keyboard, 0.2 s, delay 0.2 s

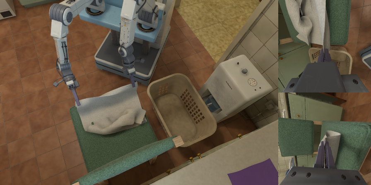R -315 1016 414, 38 36 -85, -15 93 33, 3. L 5 1010 546, 18 90 -40, -37 44 82, 2. Camera 1606, 4 90 44, 100 -4 0

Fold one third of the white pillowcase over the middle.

R> d1 r18 s1 k1 x2 L> d2 r19 s2 i2 j1 x2
